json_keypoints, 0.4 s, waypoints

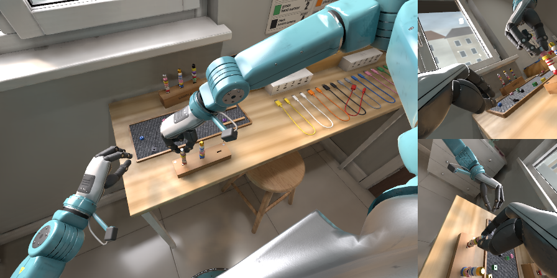R 450 -115 98, 1 0 -100, 46 89 0, 1, tips 15 35 124, 16 56 126, 7 45 63. L 519 21 55, 50 -64 -59, -54 30 -79, 2, tips 15 -38 124, 21 -55 125, 4 -56 125. Base. Camera 165 -36 525, 52 -29 -80, -49 -87 0
{"right": {"points": [449.2, -114.7, 218.1, 445.1, -124.0, 98.1, 454.6, -105.8, 98.1], "thumb": [14.5, 34.8, 124.0], "index": [16.0, 55.9, 125.7], "middle": [6.9, 44.7, 62.8]}, "left": {"points": [459.8, 98.3, 125.5, 513.2, 24.8, 46.2, 525.3, 18.1, 63.8], "thumb": [14.8, -38.1, 124.2], "index": [21.0, -55.3, 125.3], "middle": [4.2, -55.6, 125.4]}, "base": [0.0, 0.0, 0.000]}

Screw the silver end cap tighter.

{"right": {"points": [449.1, -114.7, 218.3, 443.6, -126.8, 98.3, 455.9, -103.1, 98.3], "thumb": [14.1, 30.0, 124.3], "index": [14.9, 60.2, 125.9], "middle": [6.8, 44.7, 63.5]}, "left": {"thumb": [14.6, -38.5, 124.3], "index": [21.0, -55.5, 125.4], "middle": [4.3, -55.9, 124.9]}, "base": [0.1, -0.2, 0.000]}
